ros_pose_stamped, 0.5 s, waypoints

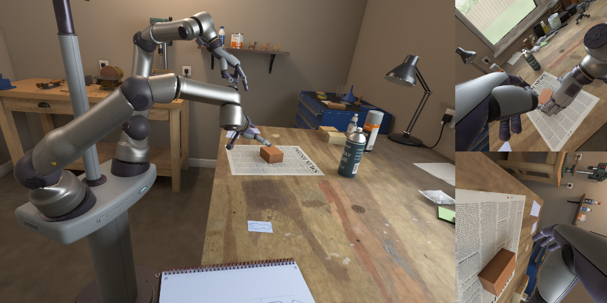R 546 313 1001, 66 56 -49, -68 73 -9, 106, tips 17 -25 128, 30 128 130, 5 129 130, -19 129 126. L 391 326 1188, 0 0 -100, -98 -17 0, 0, tips 37 -88 104, 30 -128 130, 5 -29 91, -11 -26 85. Camera 735 -618 1365, -30 86 -41, 93 35 6
right_pose: {position: {x: 0.5456, y: 0.3131, z: 1.0007}, orientation: {x: -0.337, y: 0.795, z: 0.150, w: 0.481}}
right_gripper: {position: 0.1056}
right_thumb: {thumb_x: 0.0168, thumb_y: -0.0255, thumb_z: 0.1284}
right_index: {index_x: 0.0298, index_y: 0.1277, index_z: 0.1295}
right_middle: {middle_x: 0.0055, middle_y: 0.1287, middle_z: 0.1303}
right_ring: {ring_x: -0.0190, ring_y: 0.1288, ring_z: 0.1257}
left_pose: {position: {x: 0.3914, y: 0.3259, z: 1.1884}, orientation: {x: -0.766, y: 0.643, z: 0.000, w: 0.001}}
left_gripper: {position: 0.0000}
left_thumb: {thumb_x: 0.0369, thumb_y: -0.0884, thumb_z: 0.1036}
left_index: {index_x: 0.0299, index_y: -0.1282, index_z: 0.1304}
left_middle: {middle_x: 0.0055, middle_y: -0.0293, middle_z: 0.0912}
left_ring: {ring_x: -0.0105, ring_y: -0.0260, ring_z: 0.0848}

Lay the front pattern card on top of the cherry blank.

right_pose: {position: {x: 0.5544, y: 0.2745, z: 1.0207}, orientation: {x: -0.303, y: 0.832, z: 0.139, w: 0.443}}
right_thumb: {thumb_x: 0.0166, thumb_y: -0.0264, thumb_z: 0.1277}
right_index: {index_x: 0.0302, index_y: 0.1277, index_z: 0.1295}
right_middle: {middle_x: 0.0055, middle_y: 0.1288, middle_z: 0.1302}
right_ring: {ring_x: -0.0188, ring_y: 0.1289, ring_z: 0.1257}
left_pose: {position: {x: 0.3915, y: 0.3259, z: 1.1884}, orientation: {x: -0.766, y: 0.643, z: 0.000, w: 0.001}}
left_thumb: {thumb_x: 0.0359, thumb_y: -0.0858, thumb_z: 0.1046}
left_index: {index_x: 0.0294, index_y: -0.1252, index_z: 0.1320}
left_middle: {middle_x: 0.0055, middle_y: -0.0276, middle_z: 0.0839}
left_ring: {ring_x: -0.0105, ring_y: -0.0244, ring_z: 0.0778}
